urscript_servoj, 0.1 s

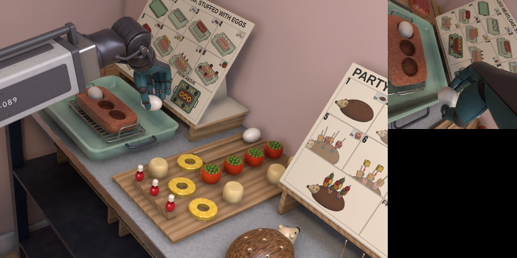R joints -9 101 24 15 -65 -43, 634 143 140, 15 -14 -98, 69 72 0, 34, tips 15 23 122, 21 72 123, 4 72 123, -12 67 120, -27 69 108. Torso joints 605. Base. Camera 82 -802 731, 51 69 -52, 84 -53 12
servoj([-0.1631, 1.7575, 0.024, 0.2548, -1.1324, -0.7472])
rq_move(161)
set_thumb([0.015, 0.023, 0.122])
set_index([0.021, 0.072, 0.123])
set_middle([0.004, 0.072, 0.123])
set_ring([-0.012, 0.067, 0.120])
set_little([-0.027, 0.069, 0.108])
set_torso([0.605])
set_base([0.000, 0.000, 0.0000])

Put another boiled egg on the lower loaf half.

servoj([-0.2622, 1.7637, 0.014, 0.0821, -1.0950, -0.4699])
rq_move(201)
set_thumb([0.016, 0.033, 0.119])
set_index([0.021, 0.065, 0.122])
set_middle([0.004, 0.068, 0.122])
set_ring([-0.012, 0.068, 0.120])
